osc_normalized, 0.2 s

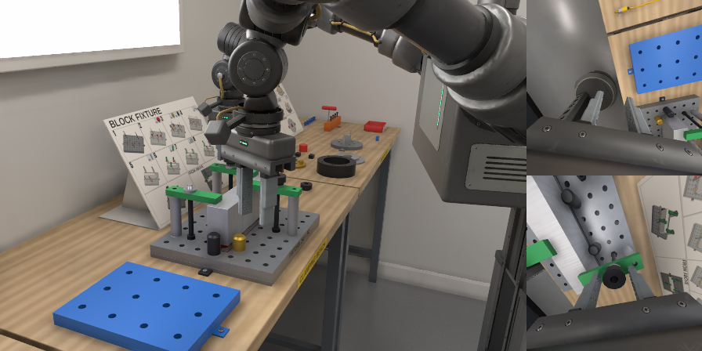R 562 -244 171, 1 0 -100, 93 -38 1, 49. L 410 260 242, 0 0 -100, 76 -65 0, 39. Base. Camera 302 903 514, 14 -94 -32, -99 -16 3

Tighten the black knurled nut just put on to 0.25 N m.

[-0.003, -0.001, 0.001, 0.000, 0.000, 0.697, 0.11, 0.000, 0.000, 0.000, 0.000, 0.000, 0.000, 0.29, 0.000, 0.000, 0.000]
